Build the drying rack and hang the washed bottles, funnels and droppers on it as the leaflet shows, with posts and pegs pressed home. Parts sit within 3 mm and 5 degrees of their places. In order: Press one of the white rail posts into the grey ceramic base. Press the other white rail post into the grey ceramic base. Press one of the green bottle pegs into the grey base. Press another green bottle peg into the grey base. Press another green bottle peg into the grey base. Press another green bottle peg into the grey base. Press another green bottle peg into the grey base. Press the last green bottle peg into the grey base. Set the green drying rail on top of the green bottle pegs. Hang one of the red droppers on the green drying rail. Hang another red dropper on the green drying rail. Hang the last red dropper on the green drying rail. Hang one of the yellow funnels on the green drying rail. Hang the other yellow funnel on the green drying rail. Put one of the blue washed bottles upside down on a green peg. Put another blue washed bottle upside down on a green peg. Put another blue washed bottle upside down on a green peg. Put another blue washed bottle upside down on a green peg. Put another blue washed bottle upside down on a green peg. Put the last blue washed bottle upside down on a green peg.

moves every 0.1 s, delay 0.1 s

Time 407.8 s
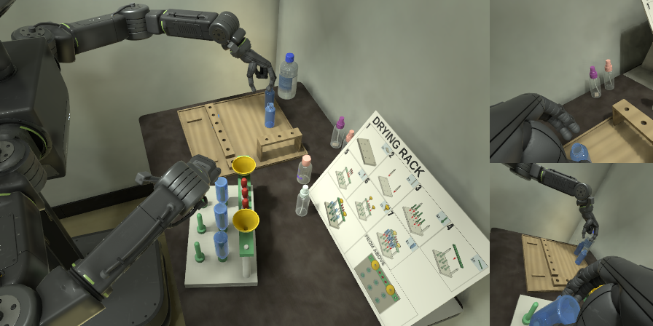C549 R469664378484597520535486593027t513517605i520557605m505556606r492534550l482534546e418634294 L509680483503592461402495479032t513483605i520438606m506438605r492466556l482467550e414647523

R494502467487487488500 L513503500523502501500
R494503471488489490500 L512504500522501502500
R496507479491492493500 L510505500519501501500
R498511487494494495500 L508508500515501501500
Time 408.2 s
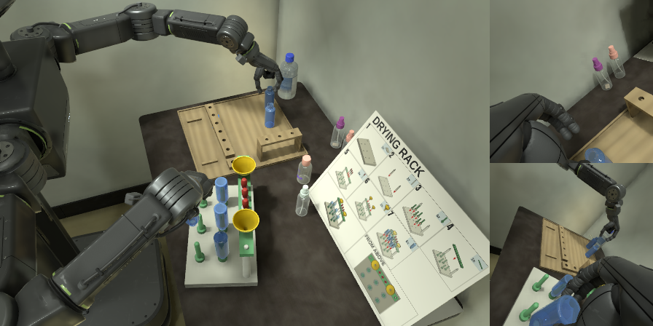C549 R467665366496600505519496598027t513517605i520557605m505556606r492534550l482534546e413634292 L514681484501599486402498480032t513483605i520438606m506438605r492466556l482467550e421644516

R499517494 L504513500510501500500
R500520498 L501518500
R500519500 L499519500
R500516501 L499515501
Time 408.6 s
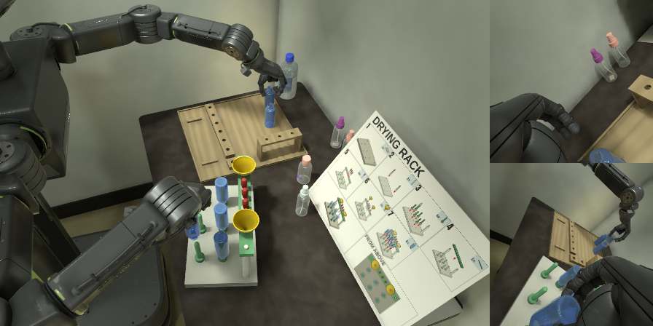C549 R468670362500600500514500599027t513517605i520557605m505556606r492534550l482534546e411634291 L516685484500600500402500481032t513483605i520438606m506438605r492466556l482467550e424644513

L499509501
hold
R499501501
hold
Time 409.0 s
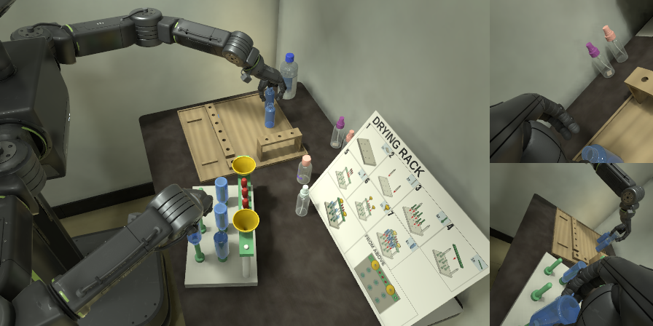C549 R468674362500600500514500599027t513517605i520557605m505556606r492534550l482534546e411635291 L516690484500600500402500481032t513483605i520438606m506438605r492466556l482467550e424646512

hold
hold
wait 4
R498500502 L499501501e501497499
R498500503500500499500 L499503501
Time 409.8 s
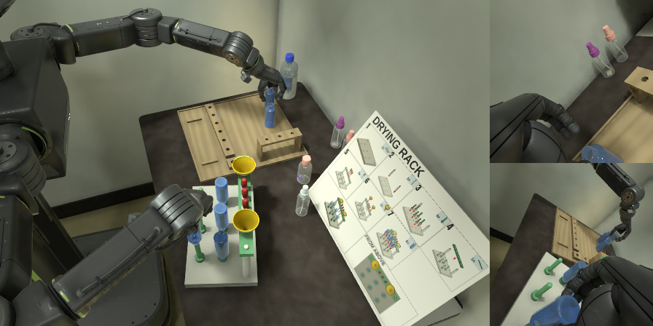C549 R468674362500600500514500599027t513517605i520557605m505556606r492534550l482534546e411635291 L516690484500600500402500481032t513483605i520438606m506438605r492466556l482467550e424646512

R497501503499500498500 L499504502
R497502503 L499505502
R498505502499500498500 L499505502
R499507502 L499506501
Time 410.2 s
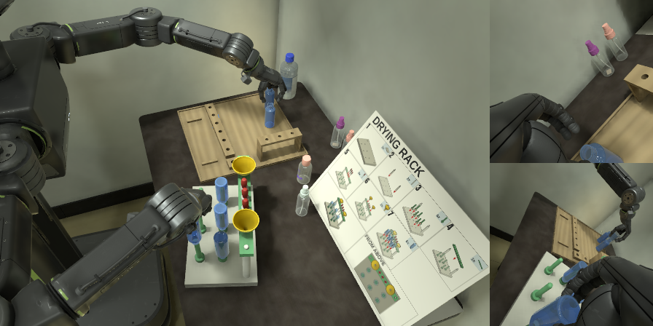C549 R467675363501600499514501599027t513517605i520557605m505556606r492534550l482534546e410634291 L516691484500600500402500481032t513483605i520438606m506438605r492466556l482467550e424645512

R500509501 L499506501
R500510501 L499506501
R500512500 L499505501
R500514500 L498504500
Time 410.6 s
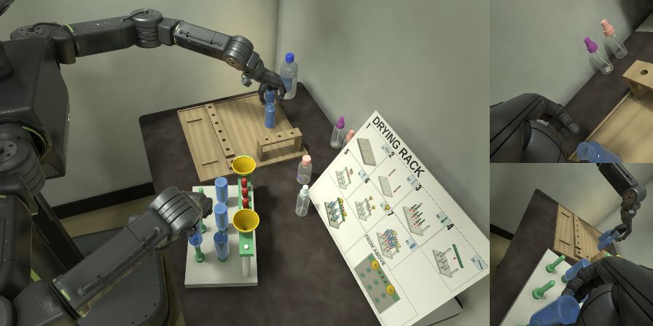C549 R468678363502600499514501599027t513517605i520557605m505556606r492534550l482534546e411635291 L516693485500600500402500481032t513483605i520438606m506438605r492466556l482467550e424646512

R500517500 L498504500
R500520500 L498504500
R499521500 L499504500
R499521500 L499504500
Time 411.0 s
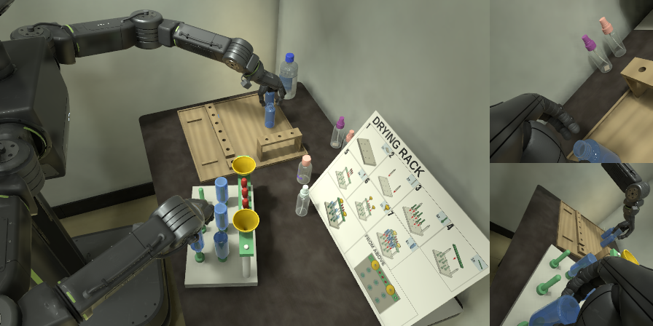C549 R468685363502600499514501599027t513517605i520557605m505556606r492534550l482534546e411635291 L516695484500600500402500481032t513483605i520438606m506438605r492466556l482467550e424647512

R499517500 L499503500
R500513500 L499503500
R499509500 L499503500
R499507500 L499503501
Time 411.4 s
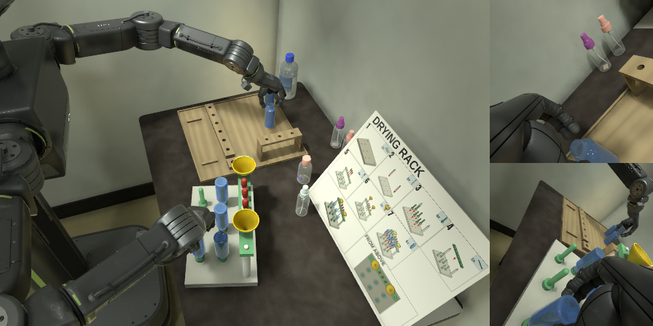C549 R468690363502600499514501599027t513517605i520557605m505556606r492534550l482534546e411636291 L516696484500600500402500481032t513483605i520438606m506438605r492466556l482467550e424648512

L499502501
R499502501
hold
hold
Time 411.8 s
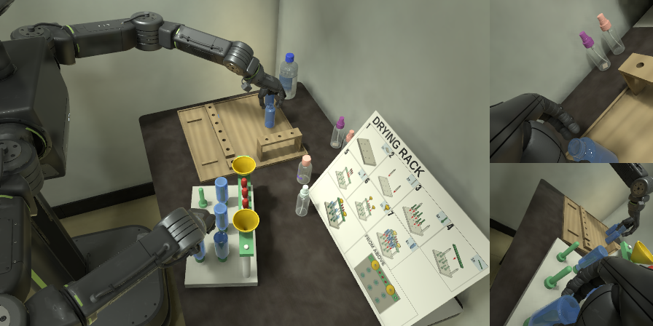C549 R468692362502600499514501599027t513517605i520557605m505556606r492534550l482534546e412636291 L516697484500600500402500481032t513483605i520438606m506438605r492466556l482467550e424648512

hold
Rt500506499i500498500m500497499 Lt500497500i500504500m500503500
Rt500502500i500499500m500499500 Lt500495500i500506500m500505500
Rt500499500i500501500m500501500 Lt500495500i500506500m500505500
Rt500499500m500501500 Lt500495500i500506500m500505500
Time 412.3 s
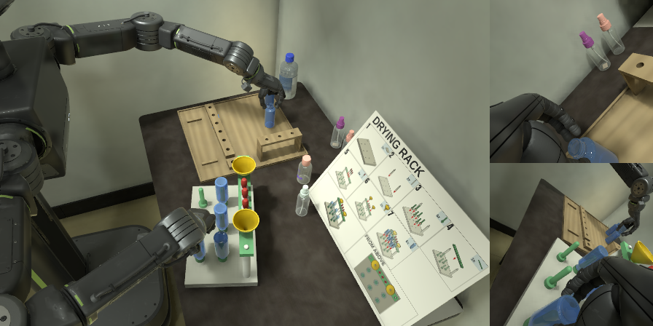C549 R468692363502600499514501599028t512516605i520557606m505557606r492534550l482534546e412636291 L516697484500600500402500481025t513479605i520443606m506442605r492466556l482467550e424649512

Rt500498500i500502500m500502500 Lt500496500i500506500m500505500
Rt500498500i500503500m500503500 Lt500496500i500506500m500505500
Rt500495500i500507500m500507500r500500501l500500501 Lt499496500i500507500m500505500
Rt500493500i500509500m500510499r500499502l500499502 Lt499500500i500502499m500505500
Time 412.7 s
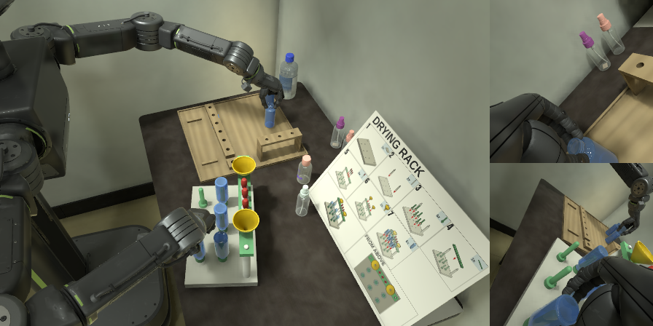C549 R468692363502600499514501599034t512514605i520560606m505560606r492534550l482534546e412636291 L516697484500600500402500481015t513475605i520449606m506448605r492466556l482467550e424649511

Rt500496500r500499504 Lt500496499i500503499m500501499
Rt500499500r500500504l501499502 Lt501491497i499504498m499502498r500500498l500500499
Rl500500501 Ll500500498
Rl500500501 Lt501493498i499503499m500502499r500500497
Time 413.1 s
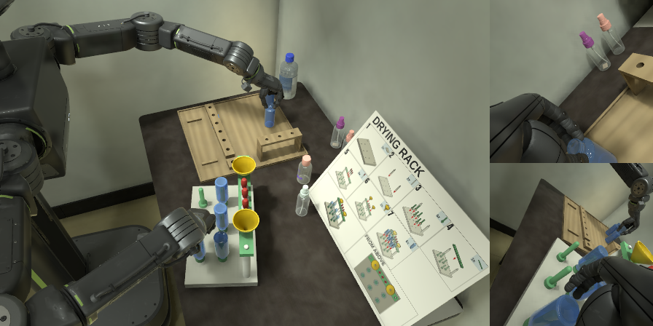C549 R468692363502600499514501599047t512510605i520568606m505569605r492534554l482533548e412636291 L516697484500600500402500481013t512475604i520451606m505448605r492466555l482467549e424649512

Rl500500501 Lt501494499l501500498
Rl500500502 Lr500500498l501500498
Li500504499r500500498
hold
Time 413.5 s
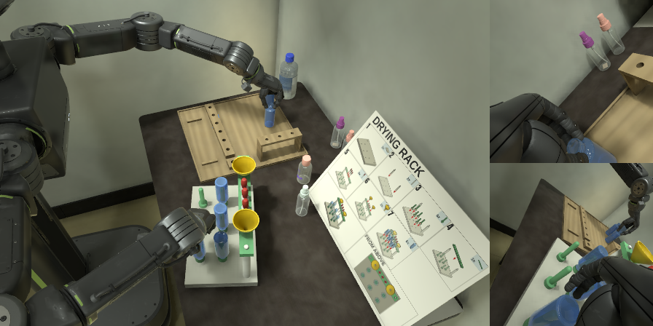C549 R468692363502600499514501599047t512510605i520568606m505569605r492534555l482533550e412636291 L516697484500600500402500481013t513475605i520450606m505448605r492466552l483467547e424649512

Li499504499m500503499r500499498l500499499
hold
Ll500499499
R499497500 L499497500
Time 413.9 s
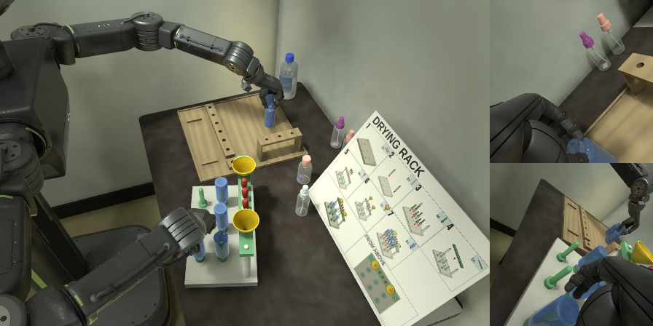C549 R468692363502600499514501599047t512510605i520568606m505569605r492534555l482533550e412636291 L516697484500600500402500481013t513475605i520451606m506448605r492465550l482466546e424649512

R499494500 L498493500
R498491500 L498485500
R497490501 L498477501
R497487501 L499469501t502493498
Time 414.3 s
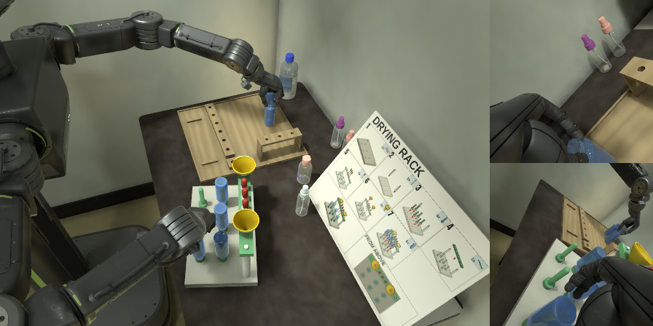C549 R468690362502600499514501599047t512510605i520568606m505569605r492534555l482533550e411636291 L516694484500600500402500481013t513475605i520451606m506448605r492465550l482466545e424648512

R498484500 L499461502
R498480501 L499455502
R497477502 L498453501t501493498
R498476505501502501500 L496458500497500500500i499505498
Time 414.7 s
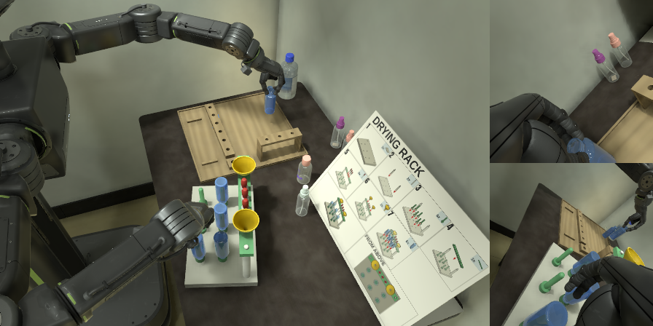C549 R468685362502600499514501599047t512510605i520568606m505569605r492534555l482533550e411635291 L516682485500600500402500481013t514474604i520450606m506448605r492465550l482466545e424643513

R499478510503504504500 L494467500492499500500t500493498r500499499l500500499e497487505
R501480517506507506500 L491479500487499499500e492494511
R502483524508509508500 L488489499482498499500
R502485530510511510500 L486495499479498498500t501492498
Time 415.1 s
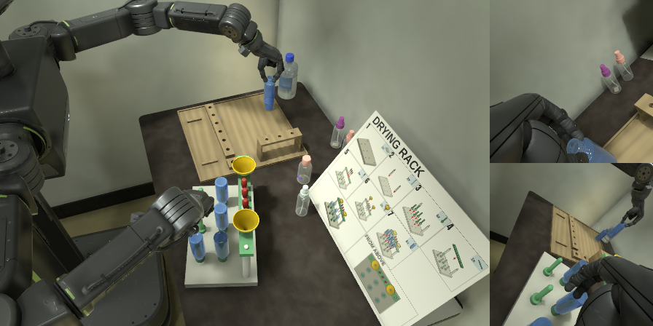C549 R468678366498600503519498598047t512510605i520568606m505569605r492534555l482533550e412635291 L515671484501600491402499480012t513475604i520451605m506449605r492464549l482466544e423638514

R503486533511513511500 L485498499478498498500
R503487534512513511500 L484498500478499498500
R503488534512514511500 L484499500478499498500
R503488534512514511500 L484500500477498498500
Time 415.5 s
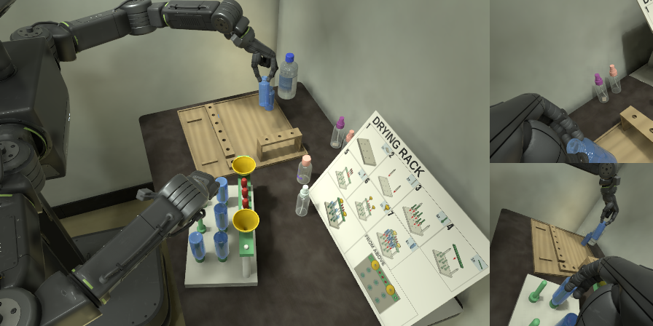C549 R469673377487598516534489593047t512510605i520568606m505569605r492534555l482533550e417636294 L510670483504594467402496479012t513475604i520451605m506449605r492464549l482466544e417642521

R503488534512514511500 L484500500477498498500
R503489534512513511500 L484500499477498499500
R504490535511513511500 L484500499478498499500
R504491535511513511500e520500511 L484499499478498498500
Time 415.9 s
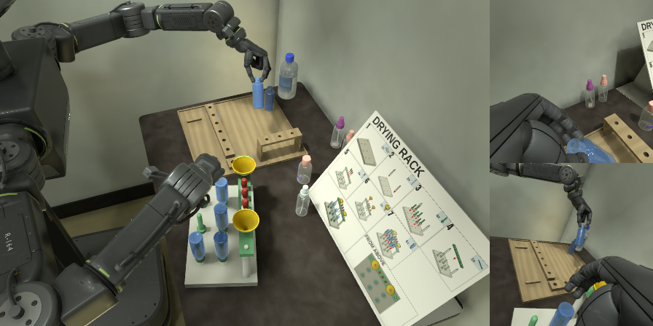C549 R470669389478592532550483585047t512510605i520568606m505569605r492534555l482533550e423637296 L505670481507582443403493478012t513475604i520451605m506448605r492464549l482466544e410647526

R505490535512513511500e519499511 L484499499478499498500
R506491535512514511500 L484500499477499498500
R507492535512514511500 L484500499477499498500
R508494536512514511500 L484500499477498498500
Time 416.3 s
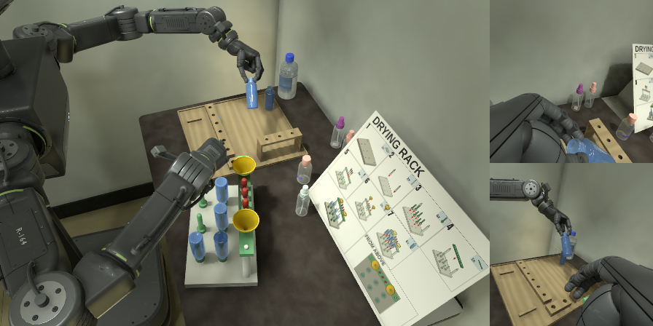C549 R472666402472584547565480573047t512510605i520568606m505569605r492534555l482533550e429637300 L500670480509565424403489479012t513475604i520451605m506448605r492464549l482466544e403652530

R509495536512514511500 L485500498478498498500
R510497536512513511500 L485501497478498498500
R511497535512513511500 L485500497478498498500
R511498535512514511500 L485501496478498498500
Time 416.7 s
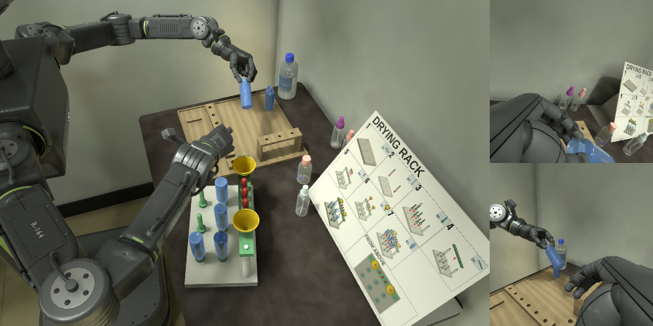C549 R475665414470572562578481560047t512510605i520568606m505569605r492534555l482533550e436638305 L495669479513543411403486480012t513474604i520451605m506448605r492464549l482466544e396658532

R511498536511514511500 L485500496478498498500
R511499537511514511500 L485501496477499498500
R510499537511514511500 L485501496477499498500
R510499536512514511500 L485502496477499498500e483524494
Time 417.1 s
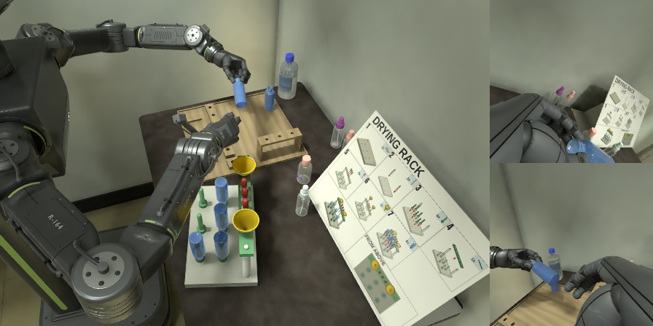C549 R479664427472560575588486545047t512510605i520568606m505569605r492534555l482533550e444640312 L491669478515519403403483482012t513474604i520451605m506448605r492464549l482466544e389665532

R511499535512514511500 L484501496478498498500e483526493
R511498534512514510500 L485501496479498498500e483527490
R510498533511513509500 L486501496479498498500
R509498529509512508500 L487500495481499498500
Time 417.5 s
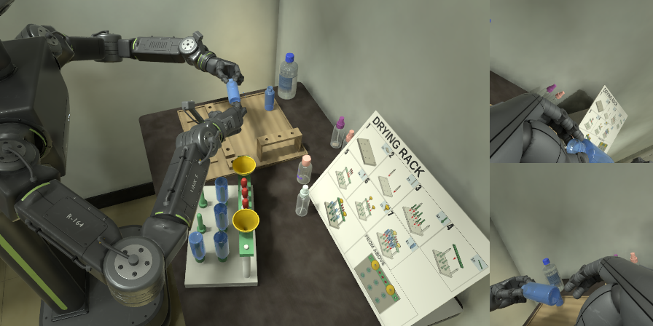C549 R483663440477546586595493530047t512510605i520568606m505569605r492534555l482533550e450650322 L486668476517494402403481484012t513474604i520451605m506448605r492464549l482466544e383674530

R507499524508510507500 L489500495484499499500
R505499518506508506500e505520521 L491500496488499499500
R503499512505506504500e503514515 L493500497491499499500
R502499507503504503500
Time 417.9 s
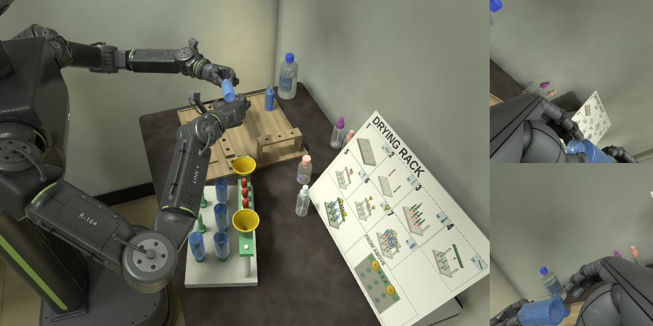C549 R486662448483536592598499519047t512510605i520568606m505569605r492534555l482533550e453659331 L483668475519476405403479486012t513474604i520451605m506448605r492464549l482466544e379682526

Li500503500m499504499r500500499
R500500501
hold
hold
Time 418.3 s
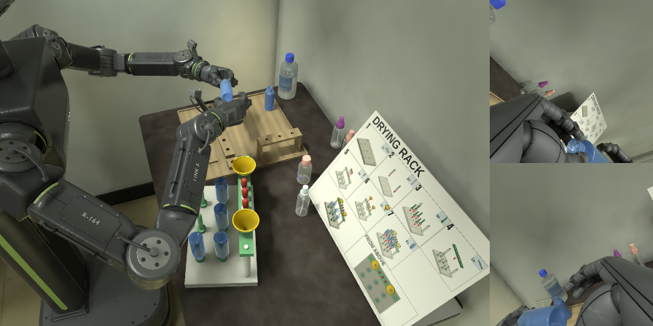C549 R486662449484534593599501516047t512510605i520568606m505569605r492534555l482533550e453661333 L482668475519473406403479486012t513474604i520451606m505448605r492464548l482466544e378684525

Lt500495499m501503499r500500501
Ll500500501
L499499498
R499499498 Li499502499
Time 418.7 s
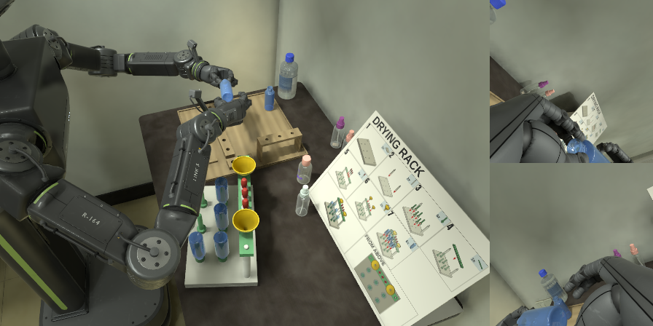C549 R486662449484534593599501516047t512510605i520568606m505569605r492534555l482533550e453661333 L482668475519473406403479486012t513475605i520451606m506448605r492464549l482466545e378684525

hold
hold
hold
hold
R497502502501501499500
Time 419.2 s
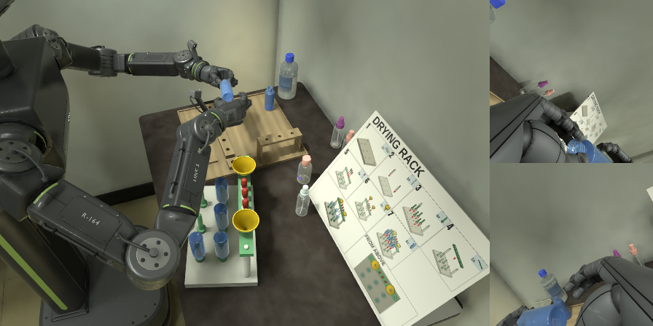C549 R486662449484534593599501516047t512510605i520568606m505569605r492534555l482533550e453661333 L482668475519473406403479486013t513475605i520451606m506448605r492464549l482466545e378684525

R496505505502502499500
R495506510502503500500
R495506512
R496505513
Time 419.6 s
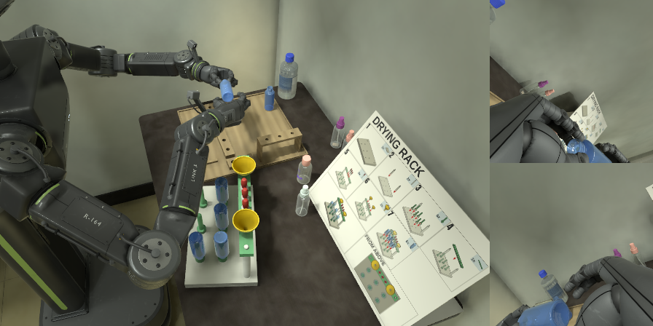C549 R485664451487533594599500514047t512510605i520568606m505569605r492534555l482533550e453664334 L482668475519473406403479486013t513475605i520451606m506448605r492464549l482466545e378684525

R497504511
R498502507
hold
hold
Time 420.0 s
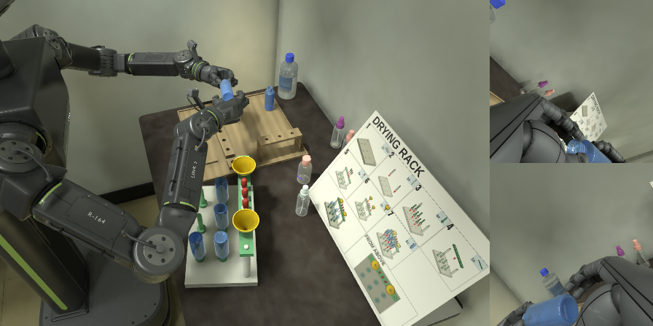C549 R485665455487532594599500513047t512510605i520568606m505569605r492534555l482533550e453667338 L482668475519473406403479486013t513475605i520451606m506448605r492464549l482466545e378684525

hold
Rt500503500i500497500m500497500
Rt500505500i500495500m500495500
Ri500495500m500495500
Rt500505500i500494500m500495500
Rt500505500i500494500m500495500
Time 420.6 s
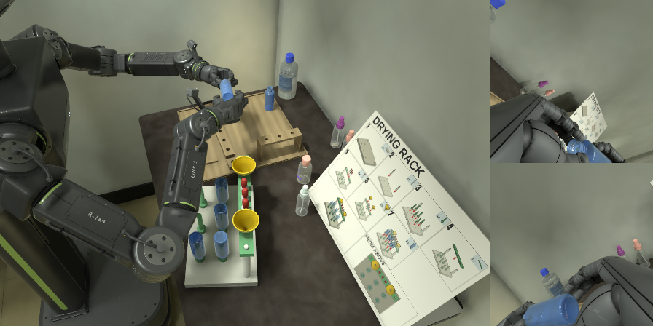C549 R485665455487532594599501513038t512514605i520564606m505565605r492534555l482533550e453667339 L482668475519473406403479486013t513475605i520451606m506448605r492464549l482466545e378684525

Ri500494500m500495500
Rt500505500i500494500m500495500
Rt500500499i500499500m500495500
Rm500495500
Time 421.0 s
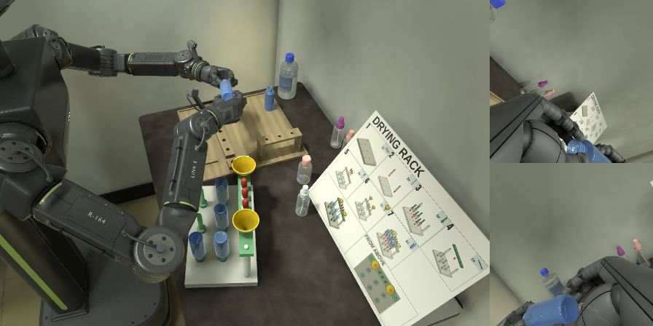C549 R485665455487532594599501513029t512517605i520559606m505558605r492534555l482533550e453667339 L482668475519473406403479486013t513475605i520451606m506448605r492464549l482466545e378684525

Rt501505499i499495499m500500499
Rt501510499i499494499m500499499r500500499l501500498
Rt500509499m500500499r500500498
Rt500507499m500499500
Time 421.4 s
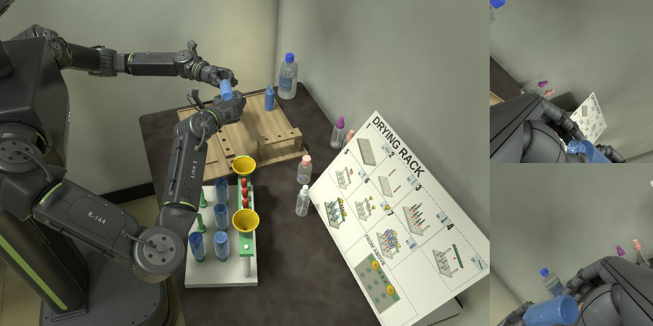C549 R485665455487532594599501513028t513517604i520558606m505557605r492534555l482533550e453667339 L482668475519473406403479487013t513475605i520451606m506448605r492464549l482466545e378684525

Rm500498500r500500498l500500498
Rr500500498
Lt501497499i500501499m500502499
Lt500499500i500500501m500501500
Lt500501500i500499500m500499500
Lt500502500i500498500m500498500
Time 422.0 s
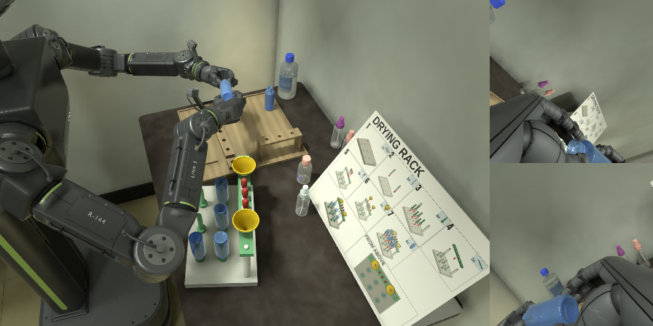C549 R485665455487532594599501513028t512518604i520558606m505557605r492534552l482533547e453667339 L482668475519473406403479486014t513476605i520450606m506448606r492464549l482466545e378684525

Rt501507499m500498499r499501499l500501499 Lt500502500i500497500m500497500
Lt500503500i500497500m500497500
Lt500507500i500489500m500492500r500500502l500500501
Lt500506500i500490499
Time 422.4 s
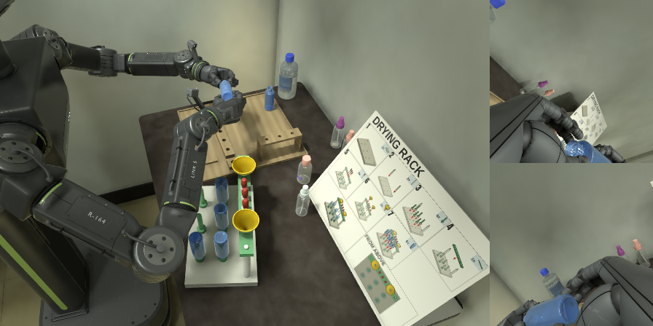C549 R485665455487532594599501513028t512518604i520558606m505557605r491535551l482534546e453667339 L482668475519473406403479486020t513479605i520447606m506445606r492464549l482466545e378684525

Lt500503500l500500501
Lr500500502l501502503
hold
hold
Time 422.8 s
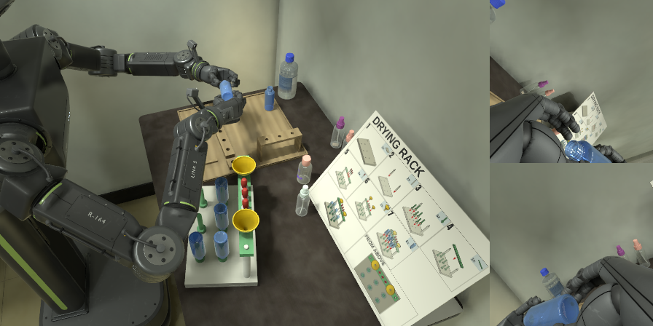C549 R485665455487532594599501513028t512518604i520558606m505557605r491535551l482534546e453667339 L482668475519473406403479486032t513483605i520438605m506438606r492465552l482467548e378684525

Lr499500502l500500501
Ll500500501
hold
Lr500501501l500500501
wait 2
R499498495 L499500504
R500498490 L498501508r500501501
R499497485498498498500 L500501511503501500500
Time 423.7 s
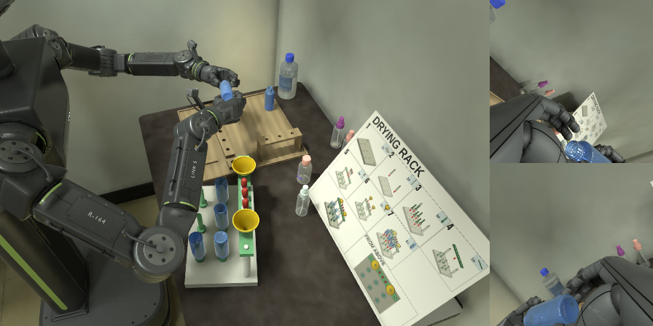C549 R485665455487532594599501513028t512518604i520558606m505557605r491535551l482534546e453667338 L482668475519473406403479487032t513483605i520438605m506438606r491466555l482468550e378684525

R497497482496496496500 L502501511506501500500
R494496478494493493500 L505501511511501501500
R491496476491491491500e499469473 L508501510515501501500
R490496473489489489500e498462471 L511501511518501502500
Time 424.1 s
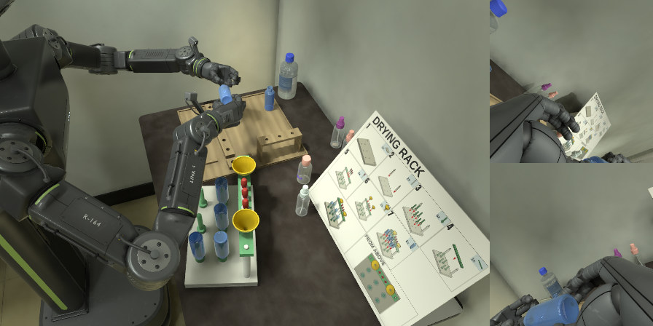C549 R484665449485536592598497517028t512518604i520558606m505557605r491535551l482534546e452663333 L483669479518479404403480486032t513483605i520438605m506438606r491466556l482468550e378682526

R488496472488487488500i499494498 L513502511520501502500
R489496470488487488500t502508499m500497499r500500499l500500499 L514502511521501502500
R488496470487486488500 L513502511522502502500
R488496470487487488500m500498499 L513502511522502502500
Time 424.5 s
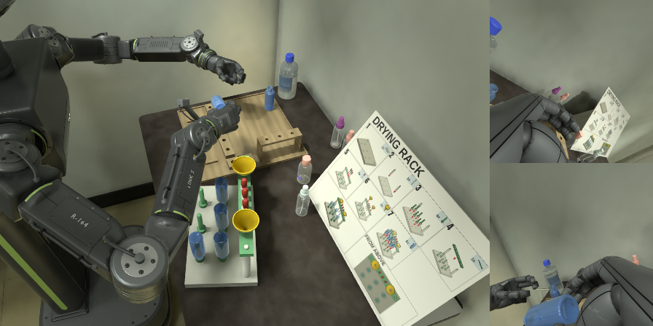C549 R480664440479550584594488531027t512518605i520558606m505557605r491535550l482534546e451651323 L487671483517500401403481484032t513483605i520438605m506438606r491466556l482468550e383674530

R487495470487487487500 L513502511522502502500e518475506
R487496470487487487500 L513502510522501502500
R487496470487486487500 L513502510522501502500
R487496471487486488500 L514502510522501501500
